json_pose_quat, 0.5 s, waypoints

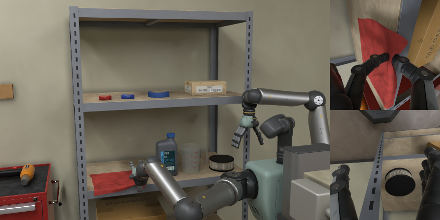R 302 36 189, 0 0 -100, 0 100 0, 126, tips 0 -75 145, 23 74 147, 0 74 147, -23 74 147. L 383 599 23, 85 -2 -53, -53 1 -85, 0, tips 0 18 144, 23 -96 134, 0 1 145, -23 -96 135. Camera -1202 902 623, 95 -27 -15, -27 -96 -1
{"right": {"position": [0.302, 0.036, 0.189], "rotation": [0.001, -0.001, -1.000, 0.001], "gripper": 0.126, "thumb": [0.000, -0.075, 0.145], "index": [0.023, 0.074, 0.147], "middle": [0.000, 0.074, 0.147], "ring": [-0.023, 0.074, 0.147]}, "left": {"position": [0.383, 0.599, 0.023], "rotation": [0.339, -0.612, 0.626, -0.345], "gripper": 0.000, "thumb": [0.000, 0.018, 0.144], "index": [0.023, -0.096, 0.134], "middle": [0.000, 0.001, 0.145], "ring": [-0.023, -0.096, 0.135]}}

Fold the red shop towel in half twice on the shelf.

{"right": {"position": [0.303, 0.036, 0.189]}, "left": {"position": [0.392, 0.599, 0.056], "rotation": [0.335, -0.611, 0.633, -0.337], "thumb": [0.000, 0.010, 0.142], "index": [0.023, -0.095, 0.135], "middle": [0.000, 0.008, 0.141], "ring": [-0.023, -0.098, 0.133]}}
